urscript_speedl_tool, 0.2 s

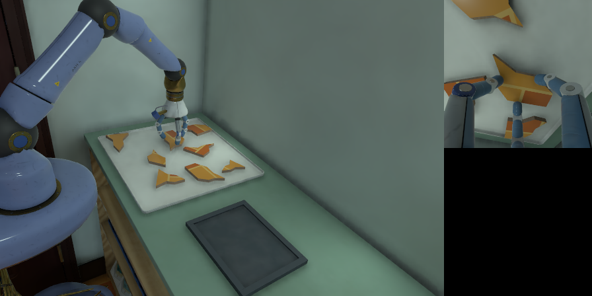R -129 585 1071, 0 100 0, -38 0 92, 60, tips 0 -36 146, 35 20 147, -32 18 147. Base. Camera 616, 4 50 86, 100 -8 0

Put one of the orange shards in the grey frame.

speedl(in_tool([-0.003, -0.027, -0.037, 0.00, 0.00, 0.00]), a=5)
rq_move(174)
set_thumb([0.000, 0.000, 0.000])
set_index([0.000, 0.000, 0.000])
set_middle([0.000, 0.000, 0.000])
set_base([0.000, 0.000, 0.00])
